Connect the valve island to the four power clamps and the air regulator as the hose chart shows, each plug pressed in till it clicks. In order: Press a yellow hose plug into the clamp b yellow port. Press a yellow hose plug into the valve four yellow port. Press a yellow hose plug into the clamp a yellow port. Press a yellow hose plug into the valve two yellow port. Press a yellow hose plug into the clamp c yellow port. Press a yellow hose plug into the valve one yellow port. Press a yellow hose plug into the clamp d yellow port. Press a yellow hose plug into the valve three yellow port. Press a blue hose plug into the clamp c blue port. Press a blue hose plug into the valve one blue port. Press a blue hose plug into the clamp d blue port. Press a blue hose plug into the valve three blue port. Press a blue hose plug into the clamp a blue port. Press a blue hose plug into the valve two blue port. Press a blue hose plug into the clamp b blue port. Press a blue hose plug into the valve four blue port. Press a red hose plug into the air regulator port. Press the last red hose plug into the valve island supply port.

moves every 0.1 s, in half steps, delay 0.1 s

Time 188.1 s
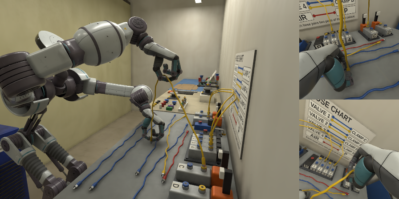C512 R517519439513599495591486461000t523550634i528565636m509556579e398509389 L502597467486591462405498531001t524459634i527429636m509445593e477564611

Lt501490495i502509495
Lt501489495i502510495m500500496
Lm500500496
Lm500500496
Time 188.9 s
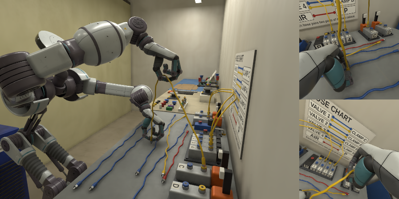C512 R517519439513599495591486461000t523550634i528565636m509556579e398509389 L502597467486591462405498531000t524457633i528430635m509446583e477564611

Lt502490496m500499497
hold
hold
Lm500499499
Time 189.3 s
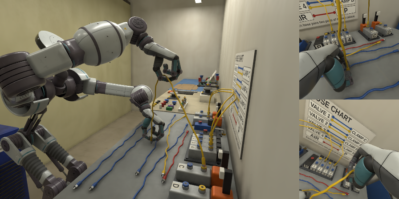C512 R517519439513599495591486461000t523550634i528565636m509556579e398509389 L502597467486591462405498531000t524457633i528430635m509445580e477564611

hold
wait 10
R507496498 L504484501500496500500
R518494496500498500500 L510468501500494500500
R527492494499498497500 L517452499498492499500e506472494
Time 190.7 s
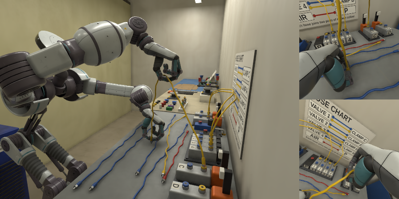C512 R519518438513599495591486461000t523550634i528565636m509556579e399509390 L503594467487591461404498529000t524457633i528430635m509444579e478563610

R532490492 L523442499498490499500
R539488490499498496500 L536430499501484498500t503490496
R544488487497496495500 L551430500501478498500
R554488484497496495500e523494520 L570448498498472499500e509468473
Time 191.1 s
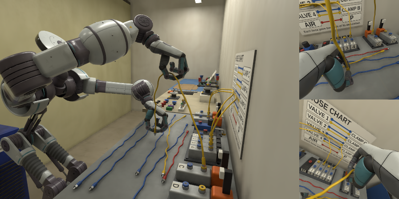C512 R527516436515599494592484463000t523550634i528565636m509556579e403509393 L511580467492591459402499518000t524457633i528430635m509444579e479556607

R561488482498496493500e524492523 L587468500498468499500e508476471
R565486484498496493500 L597484501499466497500e507484466
R565486482498496493500 L597492499497464495500e507492460
R563486483498498493500 L598494497497464495500e506492456
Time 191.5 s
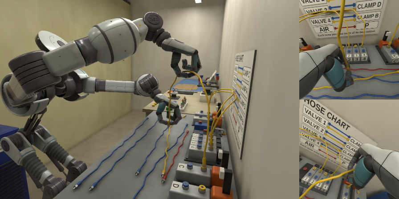C512 R539513433518598494592481466000t523550634i528565636m509556579e410507400 L528575467501590457400499496000t525458633i528430635m509444579e481552600

R558486484498498493500 L596494498499464497500e506492449
R551488487496496492500 L591494499499466497500e505492447
R544490487 L585496499497468495500e505492449
R535490489497498495500 L571496496497472495500e503490453
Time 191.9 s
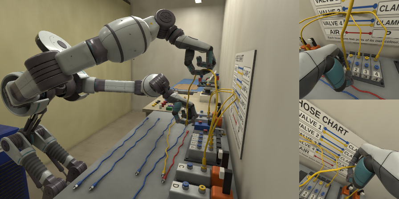C512 R553510429522597493592477468000t523550634i528565636m509556579e416507406 L552574467514589457405500468000t525458633i528430635m509444579e482550589

R530492491 L558498498499476496500e501492458
R523494493499500496500 L544496500499482497500e501494466
R516496497 L530498498499488497500e500498475
R507498498499500497500 L515500499e501500485
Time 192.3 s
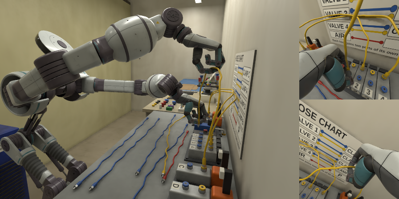C512 R558509428524597493592475469000t523550634i528565636m509556579e419506410 L561573467520589459410500457000t525458633i528430635m509444579e482548582

L503500499501498498500e501496498
R500500500 L500500500e501500498
Le500502500
L500500500
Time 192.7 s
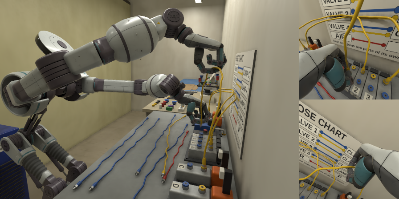C512 R559509428525597492592474469000t523550634i528565636m509556579e419506410 L563573466521589459411501455000t525458633i528430635m509444579e482548581

hold
hold
hold
hold
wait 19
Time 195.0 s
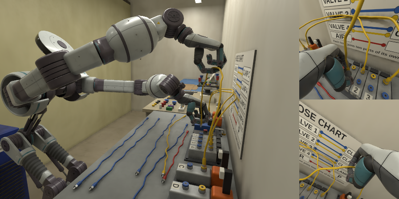C512 R559509428525597492592474469000t523550634i528565636m509556579e419506410 L563573467521589459411501455000t525458633i528430635m509444579e482548581

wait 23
Lt503489496
hold
hold
hold
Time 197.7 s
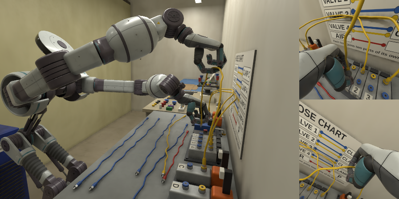C512 R559509428525597492592474469000t523550634i528565636m509556579e419506410 L563573467521589459411501455000t525457633i528430635m509444579e482548581

hold
hold
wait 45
R510504495 L516504497
R522510491 L532508492
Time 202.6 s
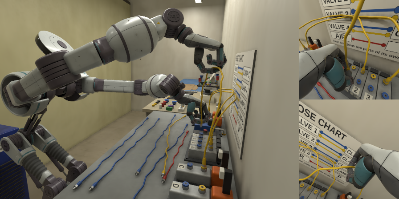C512 R559509427525597492592474469000t523550634i528565636m509556579e419507411 L563573466522589459411501455000t525457634i528430635m509444579e482548580

R532516487 L544512489
R535518489 L547514491
R531516489 L541514491
R524510491 L532514494e499498477
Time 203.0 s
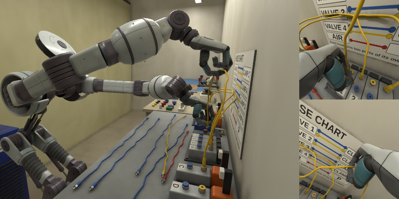C512 R566513425524597492592475469000t523550634i528565636m509556579e424508416 L573576464521589459411500455000t525457634i528430635m509444579e482549574

R517506493 L518516496501500498500
R512504496 L506514500
R509506497 L502516501
R508504496 L502510501
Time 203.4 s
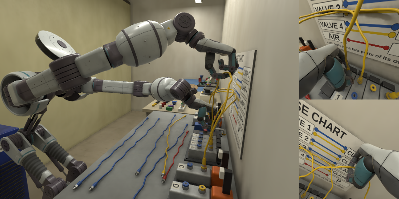C512 R569514423524597492592474469000t523550634i528564636m509556579e426509419 L575579464521589460411501455000t525457634i528430635m509444579e482550572

R508504496 L500510500
R505502497 L497508501
R504502499 L499508502
hold
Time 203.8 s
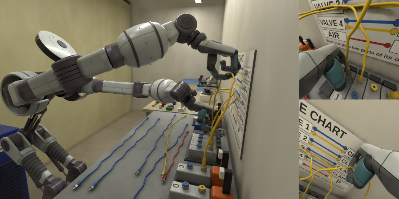C512 R570514423525597492592474469000t523550634i528564636m509556579e427509420 L575581464521589459411501455000t525457634i528430635m509444579e482551573

R503502499
L501504498
hold
hold
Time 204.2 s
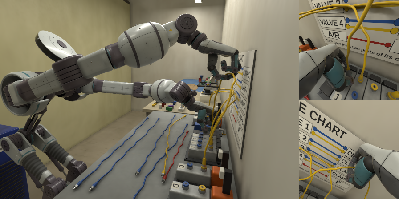C512 R571515423525597492592474469000t523550634i528564636m509556579e427509420 L575581464521589460411501455000t526457634i528430635m509444579e482551573

L502506501t502488494i502512494
L502510501t502486493i502513493
L500516500
L500520500
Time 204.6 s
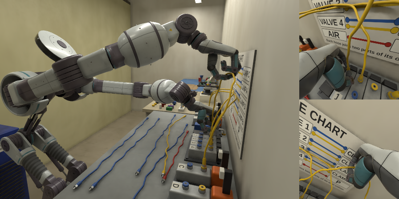C512 R571514423525597492592474469000t523550634i528564636m509556579e427509420 L575582464522589459411501455000t526457633i528430635m509444579e482552573

L503524499
L503526499
L503528499
L503524499
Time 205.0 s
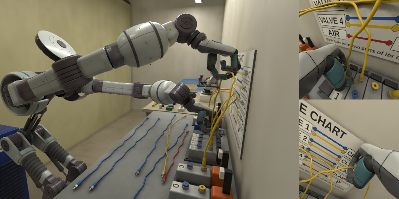C512 R570514423525597492592474469000t523550634i528564636m509556579e427509420 L575584464522589459411501455000t527458633i528430635m509444579e482553573

hold
Lt500486493
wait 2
L503514499
L503506499
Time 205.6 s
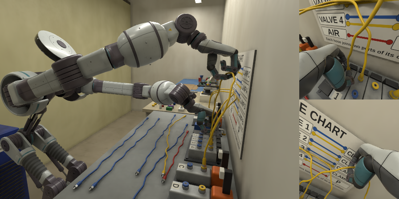C512 R570514423525597492592474469000t523550634i528564636m509556579e427509420 L575584464522589459411501455000t526458633i528430635m509444579e482553573

L501500498e503488499
L501496498e503486499
L501494498t500487494i502512494m500500499e501496498
hold
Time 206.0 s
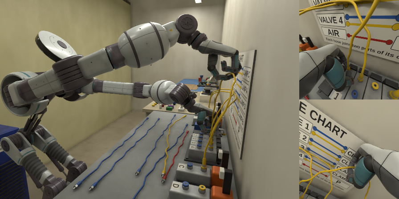C512 R571515423525597492592474469000t523550634i528564636m509556579e427509420 L575583464521589460411501455000t525458633i528430635m509444579e482552573

Lt501488494i502511494
Lt502486493i502512492
Li502513492
Lt502485493i502514492
